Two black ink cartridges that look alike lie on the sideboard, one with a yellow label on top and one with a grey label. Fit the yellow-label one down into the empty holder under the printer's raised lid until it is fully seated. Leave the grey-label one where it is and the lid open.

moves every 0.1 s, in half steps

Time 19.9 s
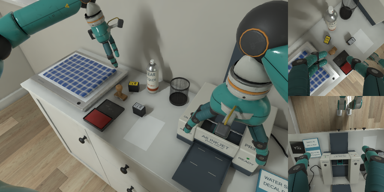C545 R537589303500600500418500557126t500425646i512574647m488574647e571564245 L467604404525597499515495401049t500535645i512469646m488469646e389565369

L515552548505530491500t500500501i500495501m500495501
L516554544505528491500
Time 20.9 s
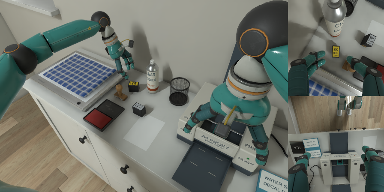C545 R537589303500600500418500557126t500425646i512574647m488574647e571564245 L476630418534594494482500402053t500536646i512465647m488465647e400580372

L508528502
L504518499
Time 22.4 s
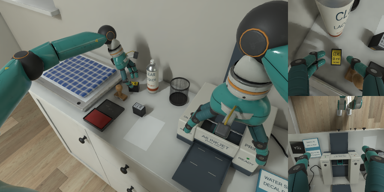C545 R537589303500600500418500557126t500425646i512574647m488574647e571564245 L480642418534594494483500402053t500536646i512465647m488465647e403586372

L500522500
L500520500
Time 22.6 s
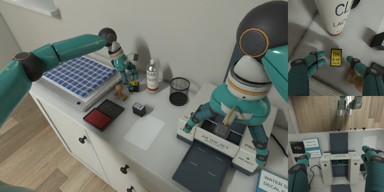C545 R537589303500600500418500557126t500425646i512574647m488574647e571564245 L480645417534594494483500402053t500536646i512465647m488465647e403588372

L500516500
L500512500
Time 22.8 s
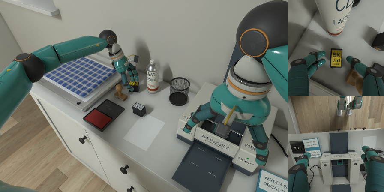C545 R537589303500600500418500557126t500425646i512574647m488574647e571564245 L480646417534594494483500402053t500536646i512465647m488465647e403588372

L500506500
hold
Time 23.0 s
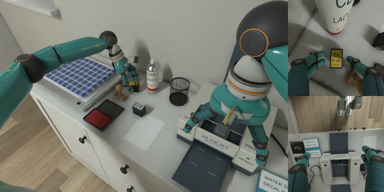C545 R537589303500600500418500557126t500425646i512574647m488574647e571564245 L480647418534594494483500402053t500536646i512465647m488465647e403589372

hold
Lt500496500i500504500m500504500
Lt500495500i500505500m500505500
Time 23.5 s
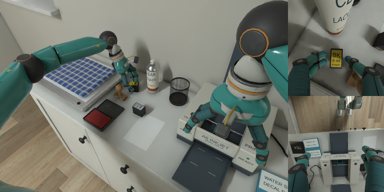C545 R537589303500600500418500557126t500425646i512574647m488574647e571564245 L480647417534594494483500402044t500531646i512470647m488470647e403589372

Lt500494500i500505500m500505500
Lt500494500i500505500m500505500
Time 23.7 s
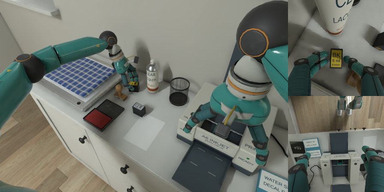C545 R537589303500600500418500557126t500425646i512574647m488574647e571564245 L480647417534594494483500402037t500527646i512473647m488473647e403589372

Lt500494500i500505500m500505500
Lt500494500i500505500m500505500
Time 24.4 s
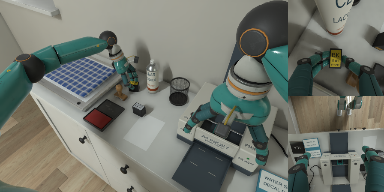C545 R537589303500600500418500557126t500425646i512574647m488574647e571564245 L480647418534594494483500402026t500520646i512478647m488478647e403589372

Lt500476489i500519493m500519493
Li500519493m500519493
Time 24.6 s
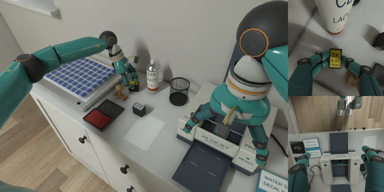C545 R537589303500600500418500557126t500425646i512574647m488574647e571564245 L480647418534594494483500402024t500519645i512478646m488478646e403589372

hold
hold
R501500496 L498492499
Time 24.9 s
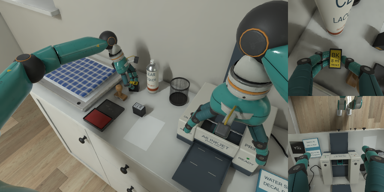C545 R537589303500600500418500557126t500425646i512574647m488574647e571564245 L480647417534594494483500402024t500519645i512478646m488478646e403589372

R504500493e503494484 L498482499
R507500490e502488478 L496474499
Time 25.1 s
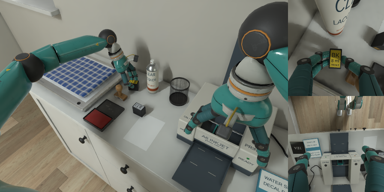C545 R538589302500600500418500557126t500425646i512574647m488574647e571564244 L479645417534594494483500402024t500519645i512478646m488478646e403588372

R508498486e501484475 L496472499
R511500484e501486475 L494468498
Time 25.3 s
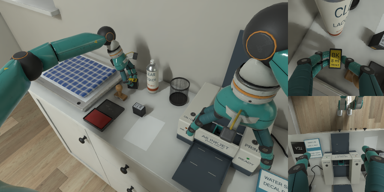C545 R539589300500600500418500557126t500425646i512574647m488574647e571562241 L479642417534594494483500401024t500519645i512478646m488478646e402587373

R513502483e502490473 L493468494
R513500483e502492473 L494462492500498500500
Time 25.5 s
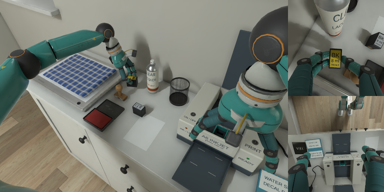C545 R540589298500600500418500557126t500425646i512574647m488574647e571561238 L478638416534594494483500401024t500519645i512478646m488478646e401585373

R514500481e502494471 L494460492499494502500
R515498479e502494471 L495456488500492500500
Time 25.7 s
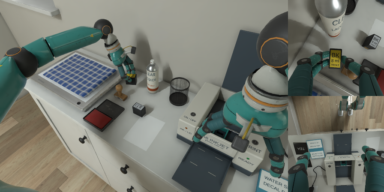C545 R542589296500600500418500557126t500425646i512574647m488574647e571560235 L478634416533594495485500401024t500519645i512478646m488478646e399583373

R517500478e502492465 L494456484500490500500
R520500477e500490465 L496458478500486500500
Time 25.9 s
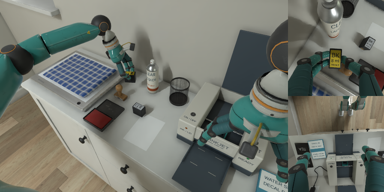C545 R544589294500600500418500557126t500425646i512574647m488574647e572560232 L477629414534594497490500401024t500519645i512478646m488478646e397580372

R520498477e500492466 L498458472500484500500
R519500479 L502460467498484499500
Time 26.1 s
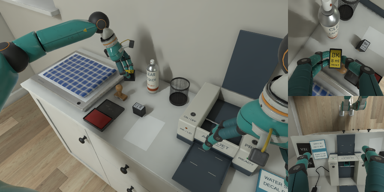C545 R545589292500600500418500557126t500425646i512574647m488574647e572559228 L477626411534594498494500400024t500519645i512478646m488478646e394578372

R519500479 L507460464498484499500
R519500479 L515462458500482500500e489470495
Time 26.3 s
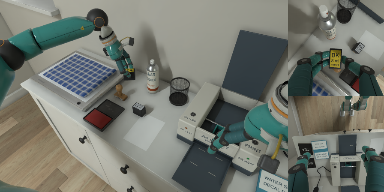C545 R547589290500600500418500557126t500425646i512574647m488574647e572559225 L478621408534594500500500400024t500519645i512478646m488478646e393575372

R518500476 L520468454500480500500
R518500476 L528472450500478500500
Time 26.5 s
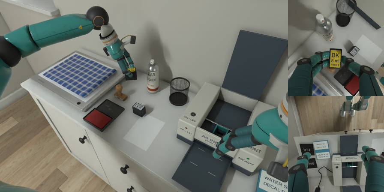C545 R550589287500600500418500557126t500425646i512574647m488574647e572558222 L480617401534594503510500401024t500519645i512478646m488478646e392572371

R518502474 L532480449498478501500
R518500474 L540478451500478500500
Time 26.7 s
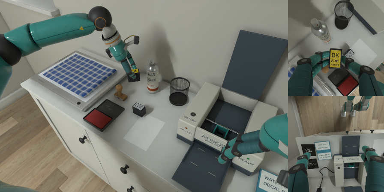C545 R551589285500600500418500557126t500425646i512574647m488574647e572559219 L483615397534594505516500401024t500519645i512478646m488478646e393570371

R516500475 L542484450500476500500
R515500477 L542484450500476500500
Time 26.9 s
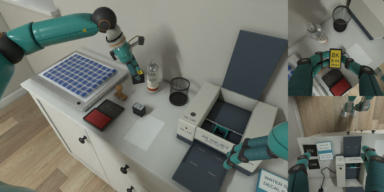C545 R553589281500600500418500557126t500425646i512574647m488574647e572559215 L489613391533594509527500404024t500519645i512478646m488478646e396569371

R516498480 L542484450500476500500
R515500484 L546486451500474500500
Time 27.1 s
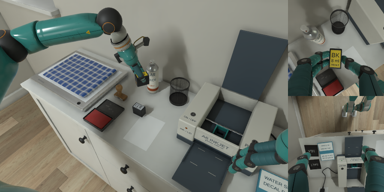C545 R555588279500600500418500557126t500425646i512574647m488574647e571559213 L493611386532594512536500407024t500519645i512478646m488478646e400568371

R512500487 L552488451498474499500
R512500489 L554492452500476500500e558480488
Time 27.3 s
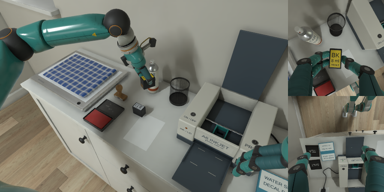C545 R556589278500600500418500557126t500425646i512574647m488574647e571559211 L499610381531594515544499410024t500519645i512478646m488478646e405566370

R512500489 L556492454500476500500
R509500490 L556494454500476500500
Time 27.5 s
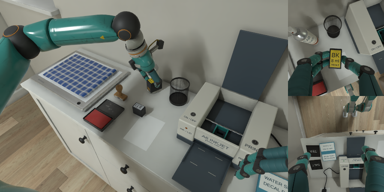C545 R557589277500600500418500557126t500425646i512574647m488574647e571560210 L505609376529594518552500415024t500519645i512478646m488478646e412564369

R507500492 L556494454500476500500
L556498454500476500500
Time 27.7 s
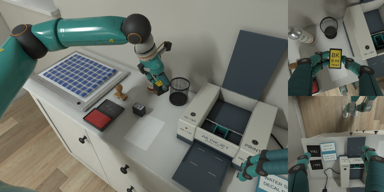C545 R558589276500600500418500557126t500425646i512574647m488574647e571560209 L511609371527594520560500420024t500519645i512478646m488478646e419563367

R501500498 L554498453500478500500
L553498455501480498500
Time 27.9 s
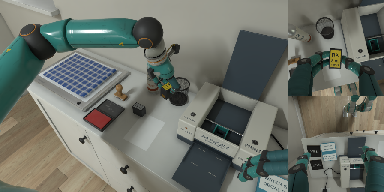C545 R558589276500600500418500557126t500425646i512574647m488574647e571560209 L515609367526594522565500424024t500519645i512478646m488478646e426562364

L554498460501480498500
L553498462500482500500
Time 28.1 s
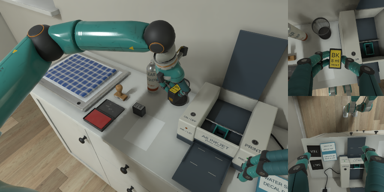C545 R558589276500600500418500557126t500425646i512574647m488574647e571560209 L522609362524594524571500430024t500519645i512478646m488478646e433561361

L551498461500484500500
L552500459500484500500
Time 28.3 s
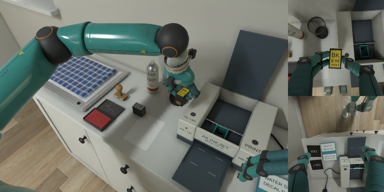C545 R558589276500600500418500557126t500425646i512574647m488574647e571560209 L526609359523594525575500433024t500519645i512478646m488478646e440561357

L551500461500486500500
L551502463500488500500
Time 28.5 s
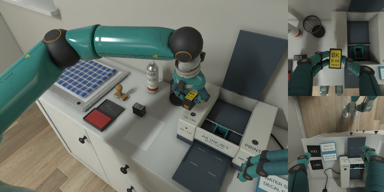C545 R558589276500600500418500557126t500425646i512574647m488574647e571560209 L533609354521594526579500438024t500519645i512478646m488478646e447561353

L550502465501490498500
L550504465501492498500
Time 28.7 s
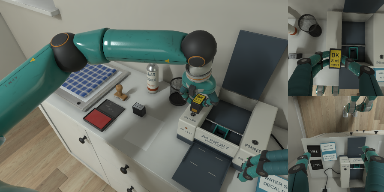C545 R558589276500600500418500557126t500425646i512574647m488574647e571560209 L539609350520594527581500441024t500519645i512478646m488478646e452561348

L549504469
L546506472
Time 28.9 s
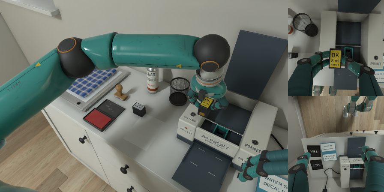C545 R558589276500600500418500557126t500425646i512574647m488574647e571560209 L544610347520594527582500442024t500519645i512478646m488478646e458562343

L543508473
L541510475
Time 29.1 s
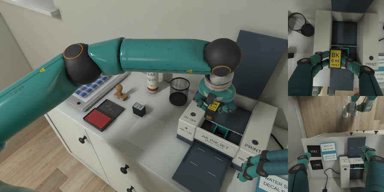C545 R558589276500600500418500557126t500425646i512574647m488574647e571560209 L547610344520594527582499442024t500519645i512478646m488478646e462563338

L537512475
L534516479
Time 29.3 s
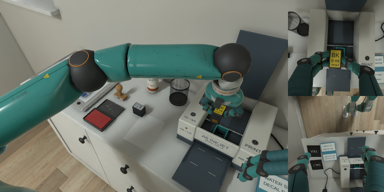C545 R558589276500600500418500557126t500425646i512574647m488574647e571560209 L551612342520594527582500442024t500519645i512478646m488478646e466564333

L530520482
L522526488
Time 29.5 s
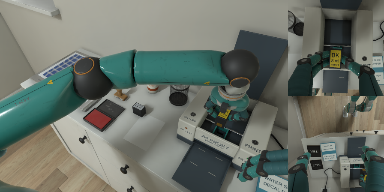C545 R558589276500600500418500557126t500425646i512574647m488574647e571560209 L555614339520594527582500442024t500519645i512478646m488478646e469566329

L512532493
R500500500 L505532497
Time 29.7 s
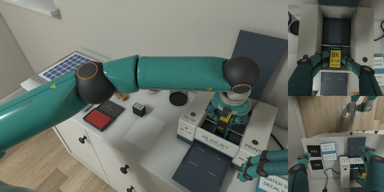C545 R558589276500600500418500557126t500425646i512574647m488574647e571560209 L556618339520594527582500442024t500519645i512478646m488478646e470568327

L502528499
L500522500
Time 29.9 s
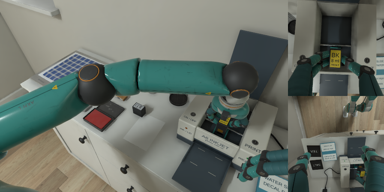C545 R558589276500600500418500557126t500425646i512574647m488574647e571560209 L557621339520594527581499442024t500519645i512478646m488478646e470570328

L500518500
L499512502
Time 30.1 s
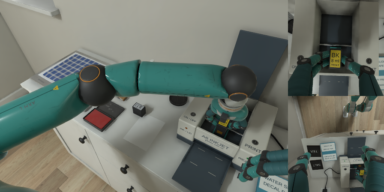C545 R558589276500600500418500557126t500425646i512574647m488574647e571560209 L557623339520594527582499442024t500519645i512478646m488478646e470571328

hold
hold
hold
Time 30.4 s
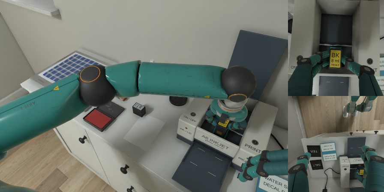C545 R558589276500600500418500557126t500425646i512574647m488574647e571560209 L557623339520594527582499442024t500519645i512478646m488478646e470571328

L502500501501498502500
L502504499
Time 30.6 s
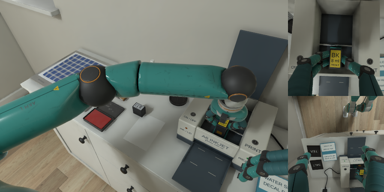C545 R558589276500600500418500557126t500425646i512574647m488574647e571560209 L557623339520594528582500443024t500519645i512478646m488478646e471571328

L502506499501500502500
L502508501501500502500
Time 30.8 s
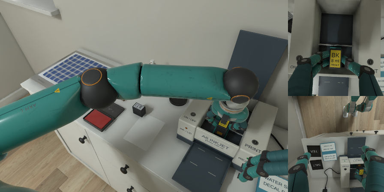C545 R558589276500600500418500557126t500425646i512574647m488574647e571560209 L557623339519594528582501443024t500519645i512478646m488478646e471572326

L502510501
L502512501502500501500
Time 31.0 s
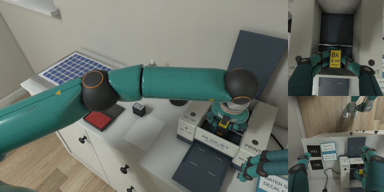C545 R558589276500600500418500557126t500425646i512574647m488574647e571560209 L557625339518594529582502443024t500519645i512478646m488478646e472572325

L500512500
L500512500
